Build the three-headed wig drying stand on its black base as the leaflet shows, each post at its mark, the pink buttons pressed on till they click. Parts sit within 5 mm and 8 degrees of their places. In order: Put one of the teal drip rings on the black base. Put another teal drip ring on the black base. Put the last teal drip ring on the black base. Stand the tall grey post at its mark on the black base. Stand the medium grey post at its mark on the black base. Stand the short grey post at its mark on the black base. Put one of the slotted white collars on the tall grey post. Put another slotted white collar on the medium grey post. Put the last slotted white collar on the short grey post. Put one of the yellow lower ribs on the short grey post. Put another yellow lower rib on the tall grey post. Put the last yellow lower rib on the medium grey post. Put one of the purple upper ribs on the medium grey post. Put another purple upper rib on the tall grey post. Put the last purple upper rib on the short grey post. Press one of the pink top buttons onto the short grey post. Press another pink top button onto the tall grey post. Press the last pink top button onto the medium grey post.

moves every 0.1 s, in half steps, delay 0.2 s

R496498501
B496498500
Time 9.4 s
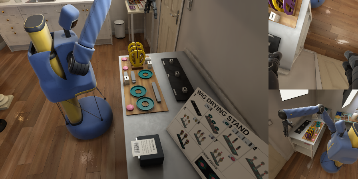C544 R541608615500600500465500594152t500408677i515590678m485590678e459543537

B487495500
B475490500
B463484500
B454480500
B447478500
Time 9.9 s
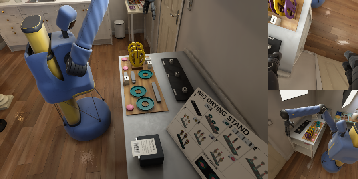C544 R535608610499600500465500594152t500408677i515590678m485590678e454543533

B443476499
B443476499
B445477500
B451480500
B460484499
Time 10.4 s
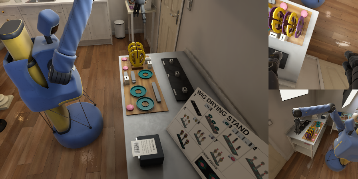C544 R512608587500600500465500594152t500408677i515590678m485590678e433543512

B472488499
B484493500
hold
hold
hold
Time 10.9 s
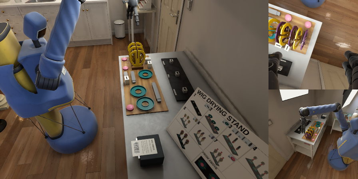C544 R500608576500600500465500594152t500408677i515590678m485590678e418544499

hold
hold
hold
hold
hold
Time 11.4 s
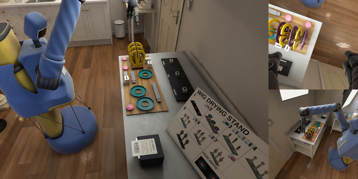C544 R500608576500600500465500594152t500408677i515590678m485590678e418543498

hold
hold
Re513498496
hold
Re520494489
Re521494487
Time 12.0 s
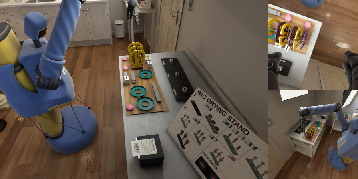C544 R500608576500600500465500594152t500408677i515590678m485590678e419543498

Re524490484
R496500501e525492486
Re526488483
Re528488483
Re530486482
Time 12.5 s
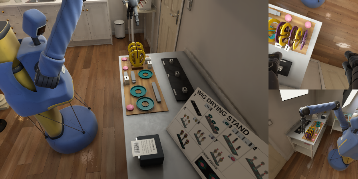C544 R500608576500600500465500594152t500408677i515590678m485590678e423540493

Re530486482
Re529484480
Re532484481
Re532482481
R496500501e532482481
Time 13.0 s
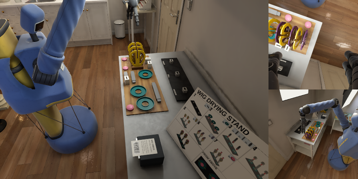C544 R500608576500600500465500594152t500408677i515590678m485590678e430534488

Re532480481
Re532480483
Re531480486
Re531480486
Re531478486
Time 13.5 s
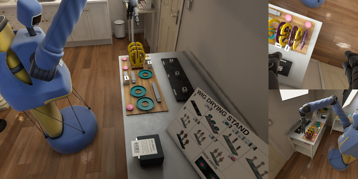C544 R500608576500600500465500594152t500408677i515590678m485590678e437528482

Re532478488
Re532480488
Re530480488
Re529480491
Re527480491
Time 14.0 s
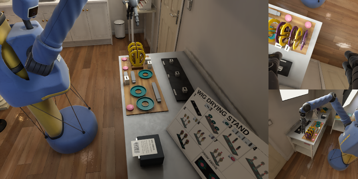C544 R500608576500600500465500594152t500408677i515590678m485590678e444521478

Re527482491
Re527482493
Re526482496
Re524482496
Re524482496
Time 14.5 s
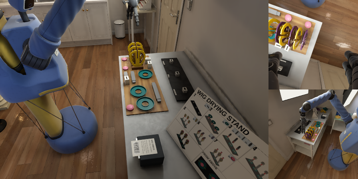C544 R500608576500600500465500594152t500408677i515590678m485590678e450515475

Re524482496
Re522482497
Re522484497
Re523484499
Re521482500
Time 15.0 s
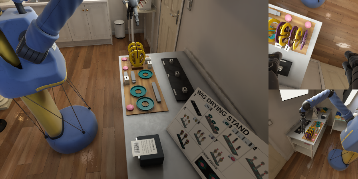C544 R500608576500600500465500594152t500408677i515590678m485590678e456509473

Re521482500
Re521484500
Re521484500
Re520484502
Re520484502
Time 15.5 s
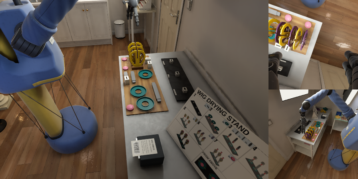C544 R500608576500600500465500594152t500408677i515590678m485590678e461503473

Re520484502
Re520482502
R496496501e518482505
Re518484505
Re518486503
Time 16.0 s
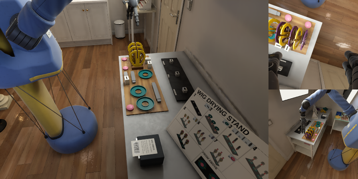C544 R500608576500600500465500594152t500408677i515590678m485590678e465497472

Re516488503
Re514490504
Re512490505
Re512490505
R496496501e510494505
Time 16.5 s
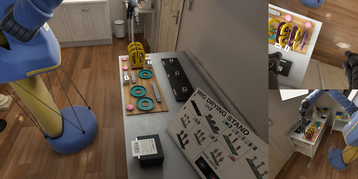C544 R500608576500600500465500594152t500408677i515590678m485590678e469492473

Re509496503
Re508496504
Re508494504
Re508496504
hold
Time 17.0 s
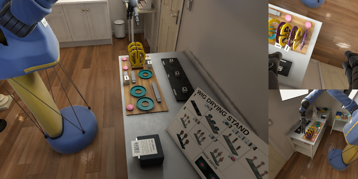C544 R500608576500600500465500594152t500408677i515590678m485590678e471489473

Re506500504
hold
hold
hold
hold
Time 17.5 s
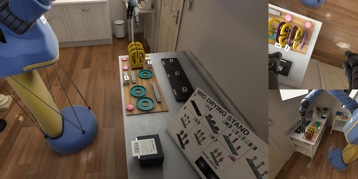C544 R500608576500600500465500594152t500408677i515590678m485590678e472487474

hold
R499498490t500502500i500498500m500498500
R498502475t500511500i500489500m500489500
R501508458500498500500t500512500i500488500m500488500
R502516442500496500500i500493500m500493500
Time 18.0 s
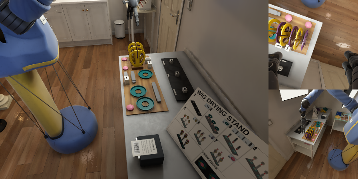C544 R500608574500600500465500594152t500410677i515589678m485589678e472487473

R503524425500492500500t500505502i500497501m500497501e516504438
R504528415500486500500t500498500i500498500m500498500
R502530409500482500500t500500499i500498499m500498499
R503534405500480500500t500501498e511512423
R505534406500480500500t500511501i500493501m500493501e508510426
